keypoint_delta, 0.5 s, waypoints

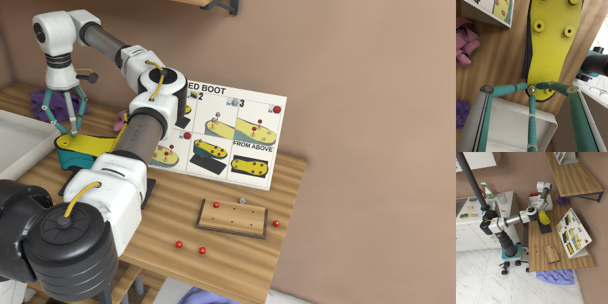R -393 653 933, -1 100 0, -50 0 -87, 24, tips 0 -19 199, 16 9 199, -16 10 199. Camera 840, 5 60 80, 100 -8 0

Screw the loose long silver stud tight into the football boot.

R500501499442499494561499508t500498500i503502500m498501500
